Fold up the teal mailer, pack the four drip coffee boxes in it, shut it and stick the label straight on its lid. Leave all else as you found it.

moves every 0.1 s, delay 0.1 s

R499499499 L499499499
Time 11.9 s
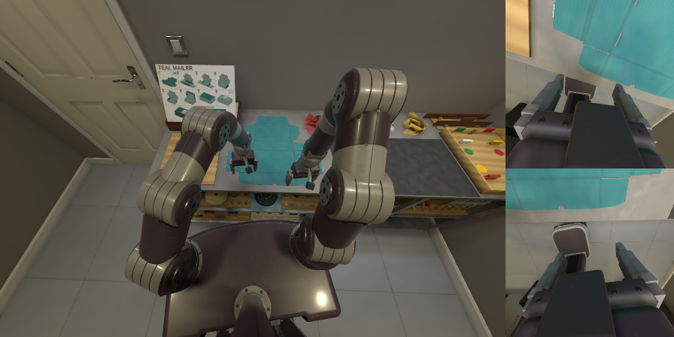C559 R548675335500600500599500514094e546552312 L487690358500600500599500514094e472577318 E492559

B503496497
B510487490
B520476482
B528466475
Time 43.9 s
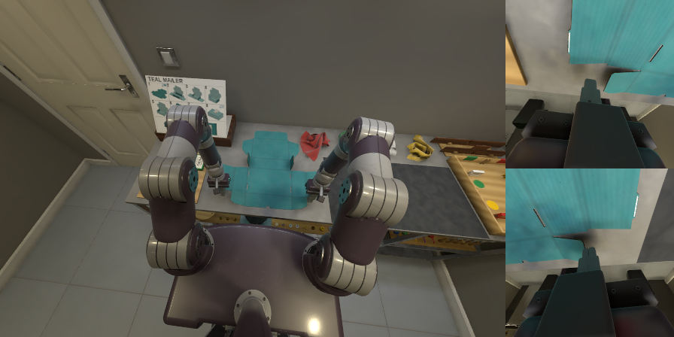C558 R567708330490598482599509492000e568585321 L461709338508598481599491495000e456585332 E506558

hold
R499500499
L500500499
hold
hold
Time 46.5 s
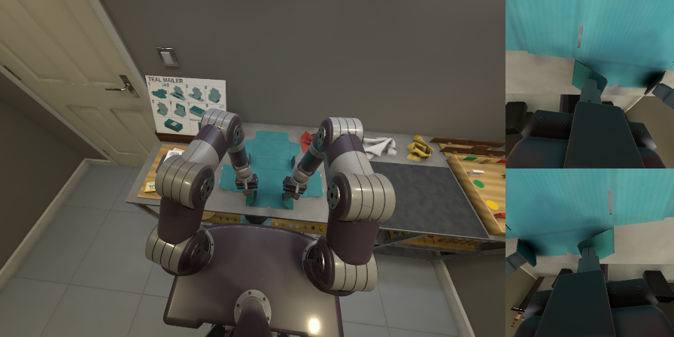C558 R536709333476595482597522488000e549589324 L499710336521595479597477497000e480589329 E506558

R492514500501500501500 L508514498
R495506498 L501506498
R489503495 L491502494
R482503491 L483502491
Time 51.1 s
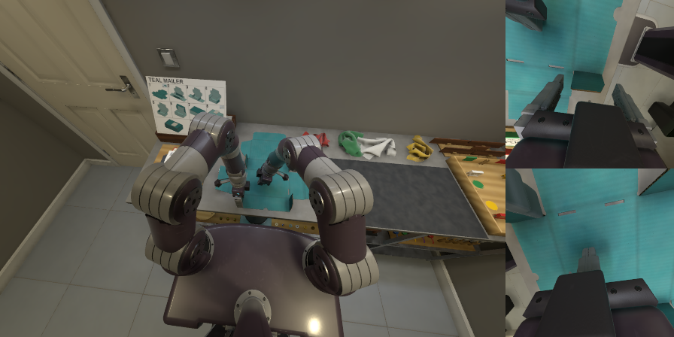C558 R507715356475597502508500600000e531599320 L484704332505600492492492401094e475580319 E506558

L501500500
hold
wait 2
R501503498500500501500 L499515502501500500500
R502506498 L498529504
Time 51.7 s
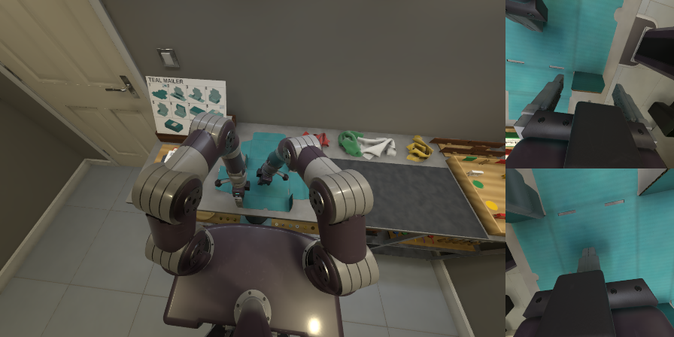C558 R507715356474597502508500600000e532600320 L485705333505600492492493401094e475583320 E506558

R502506498e500504504 L499524503e500518505
R501505499 L500513503
R500504499 L500505502
R500506499 L500500502
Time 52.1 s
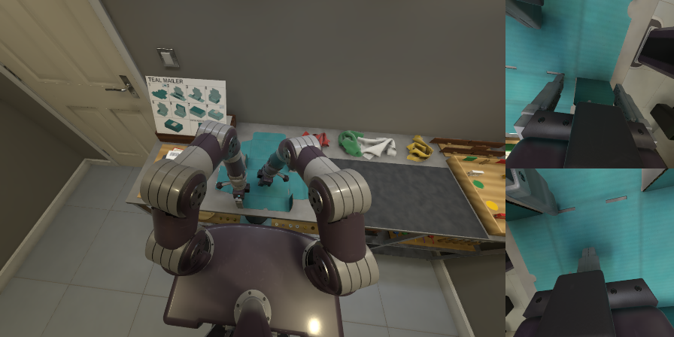C558 R508717356474596502508500600000e532601322 L484714335504600492492493401094e475590322 E506558

R500507498 L500494503
L500488505
L501483506501499500500
L501481508
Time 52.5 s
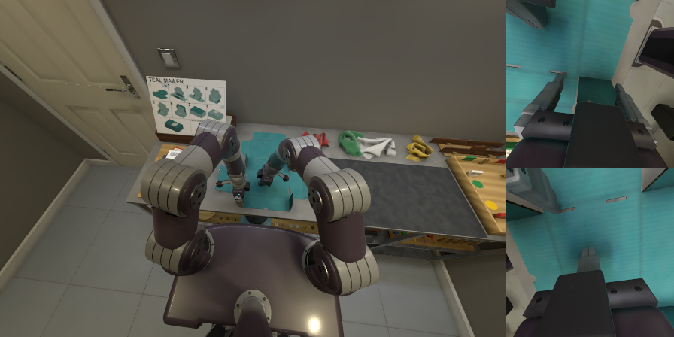C558 R508717356474596502508500600000e532601322 L484711337505600493492493401094e475586322 E506558

L501480513502500500500
L502479518
L502480525502500500500
L503482533503500500500
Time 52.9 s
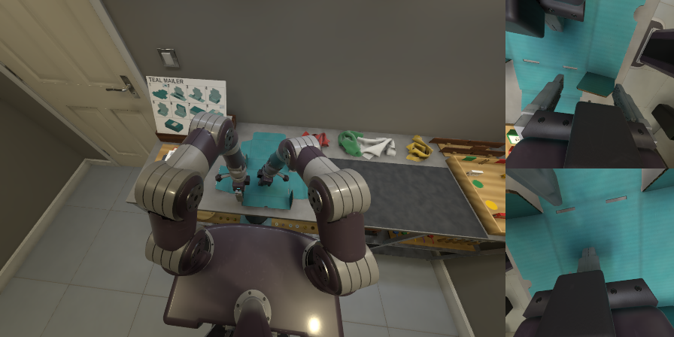C558 R508717357474596503508499600000e532601323 L485701344505600495492496400094e473580322 E506558

L503489539
L503496542503500500500
L503504541
R500505498 L503509535503500500500
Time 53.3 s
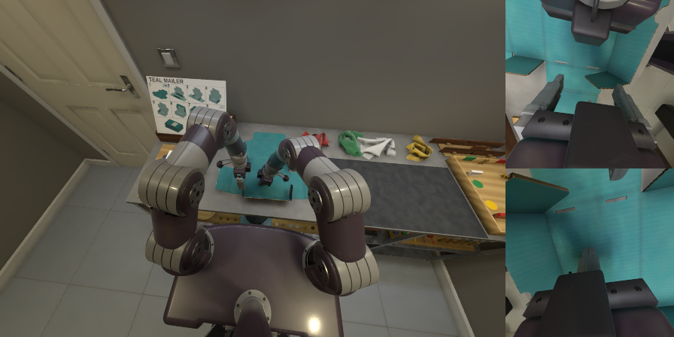C558 R508717357474597502508500600000e532601322 L486698359505600497492498400094e473582327 E506558

R500495498 L502507522
R500483499
R499473499
R500471497500500500533
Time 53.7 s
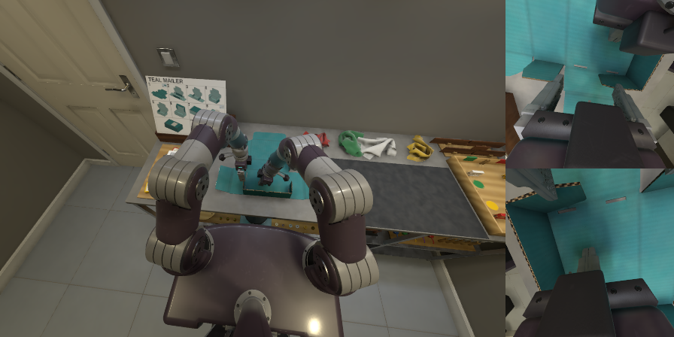C559 R508712355474596502508500600000e532595319 L486701365505600498492499400094e472585328 E506558

R503472493
R506472490500500500540
R507472488500500500534
R506474487499500500540
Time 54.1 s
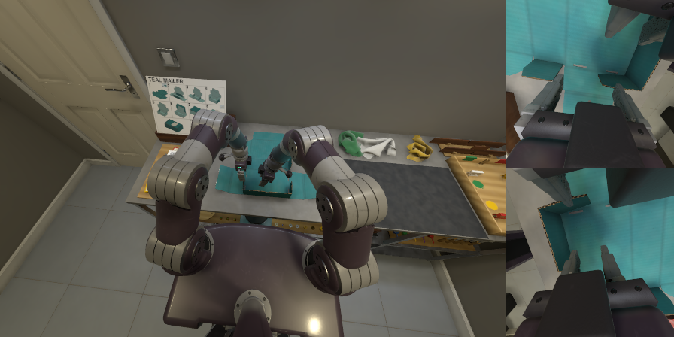C558 R510700353474596503508499600057e534583315 L486700366505600499492499400094e472585328 E506558

R503485484499499500528
R500499481
R499512486
R500522494
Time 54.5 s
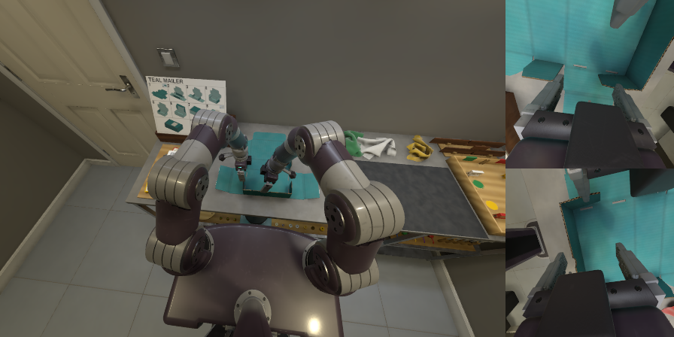C558 R511696346474596502507500600094e534581312 L486700366505600499492499400094e472585328 E506558

R501531501
R500536505
R500533507
R501526508
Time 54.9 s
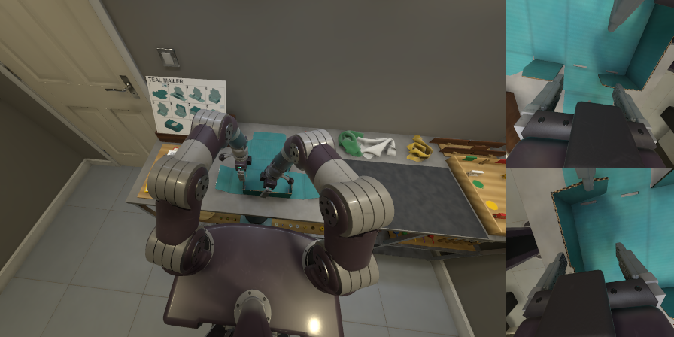C558 R511710347474597501507501600094e534594317 L486700366505600499492499400094e472585328 E506558

R501517506
R501510503
R500506502
R500506501 L501498499
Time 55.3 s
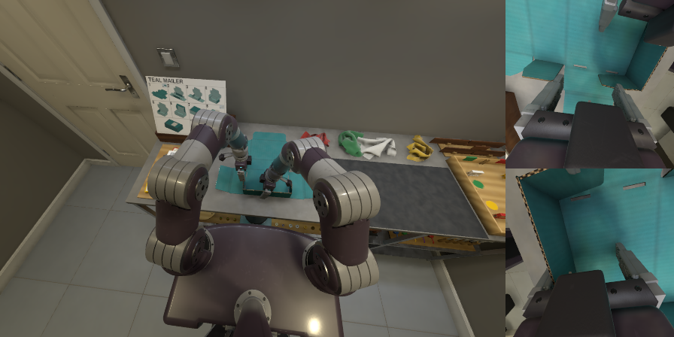C558 R511717349474596502507500600094e534599318 L486700366505600500492500400093e473585328 E506558

R500508501 L501484504501500500500
R500510501 L502469513502500499500
L503470525502500499500
L503481535501500500500
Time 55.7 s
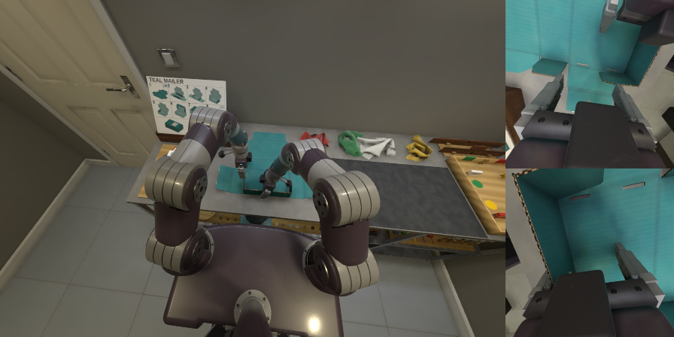C558 R511717351474596505507497600093e534600320 L487691371506600502492502400094e472580329 E506558

L504495541501500500500
L504507540502500500500
L503521531
L502532521502500500500
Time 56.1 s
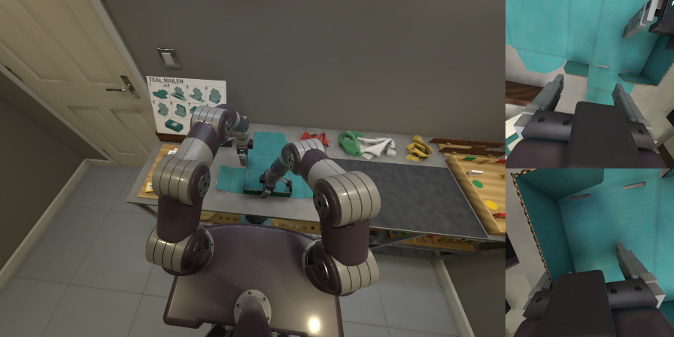C558 R511717351474597504507497600094e534600319 L488693388505600503492504400094e472590335 E506558

L501532511503500500500
L500526504503500500500
L500514501
L501505501
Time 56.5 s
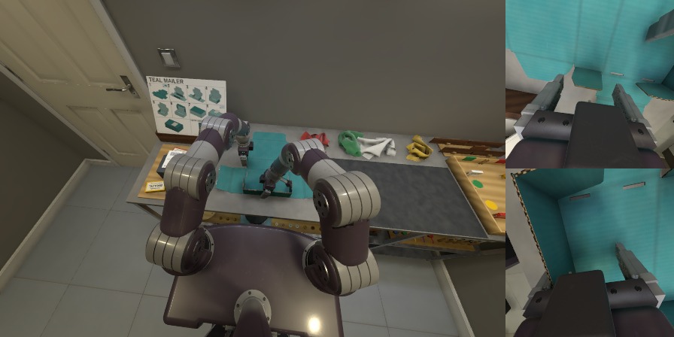C558 R511717351474597504507497600094e534600319 L488703390505600506492506401094e473599338 E506558

hold
hold
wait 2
L500501502
L500501503
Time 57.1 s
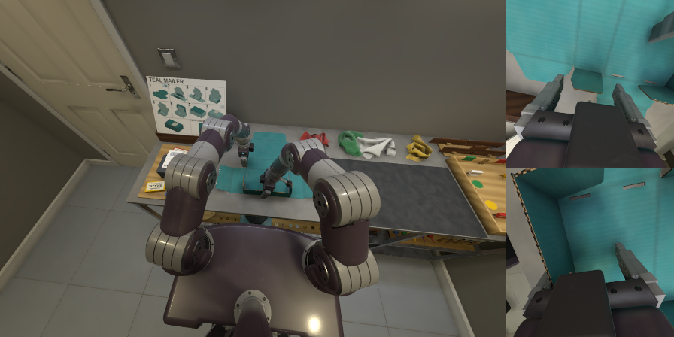C558 R511717351474597504507497600094e534600319 L488703391505600507492507401094e473599338 E506558

hold
hold
L500518499
L500533497
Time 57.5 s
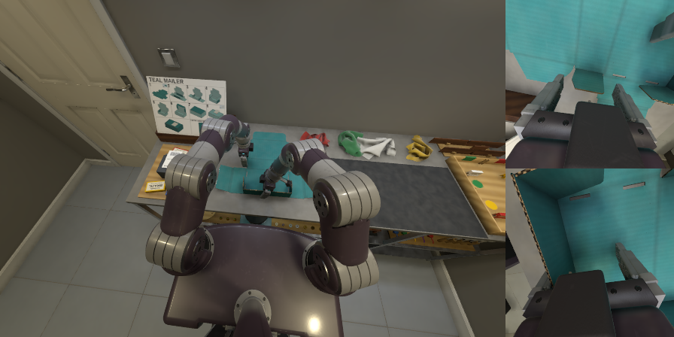C558 R511717351474597504507497600094e534600319 L488706391505600507492507401094e473602338 E506558

L500528496
L500514496
L500500496
L500491495
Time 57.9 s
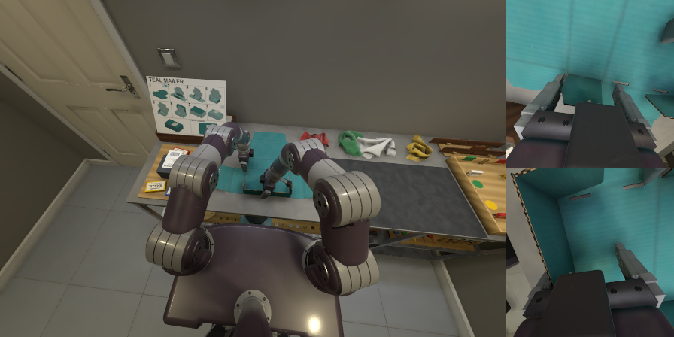C558 R511717351474597504507497600094e534600319 L488714389505600507492507401094e473606338 E506558

L500486493
L499485490
L498483485498500500500
L498482480497500500500
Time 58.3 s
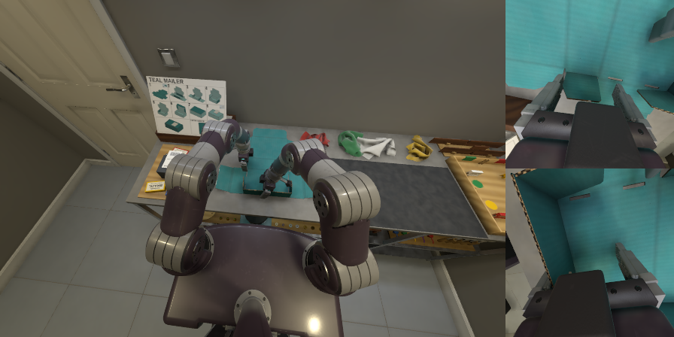C558 R511717351474597504507497600094e534600319 L488707386506600508492509401094e473597336 E506558

L498483473495500500500
L498485470495500501500
L498490468496500501500
L497496467496500501500
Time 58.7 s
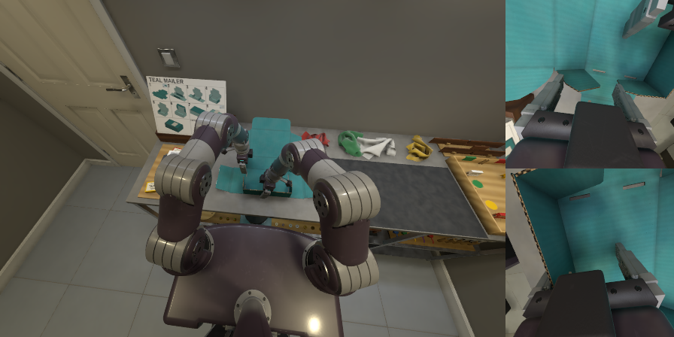C558 R511717351474597504507497600093e534600319 L487698374505600505492506400094e473586331 E506558

L497502469495500500500
R500509500 L498505475495500500500
L499507485
L500508494498500501488
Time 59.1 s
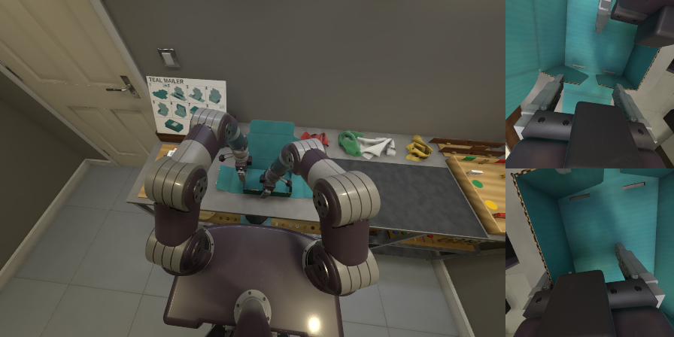C558 R511717351474597504507497600093e534600319 L487699364505600502492502400094e473583328 E506558

L500509498
L499509501498500500485
L499511502
R500507500 L499510502
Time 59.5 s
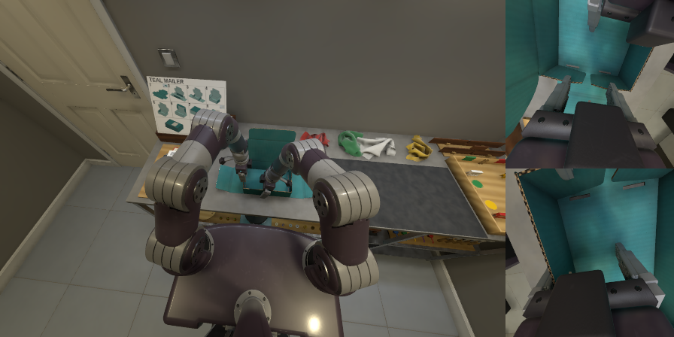C558 R511717351474597504507497600093e534600320 L487701363505600501492501400065e473584329 E506558

R500498500
R500486500
R500475501
R500470500
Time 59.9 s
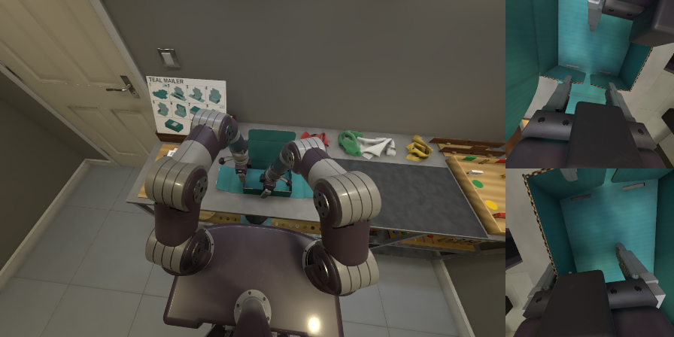C558 R511713351474596503507499600094e534595318 L486701362505600501492501400065e473584328 E506558

R504464500499501500500
R509458501498504501488
R519459503496512502500
R530466504493519503481
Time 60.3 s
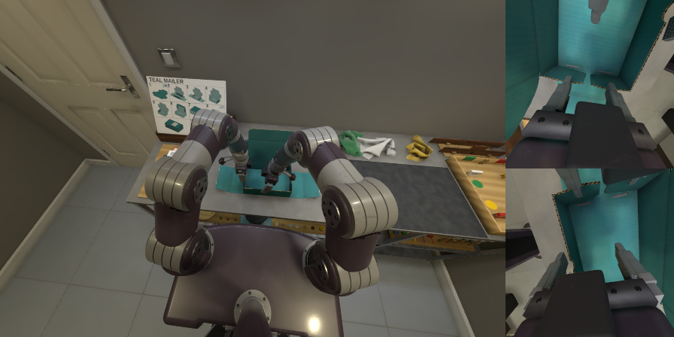C558 R514696351473596503513500599082e538580314 L486701363505600501492502400065e473584328 E506558

R540478505492522504500
R545489505492523504481
R548497505492524504500
R550502504492524504481
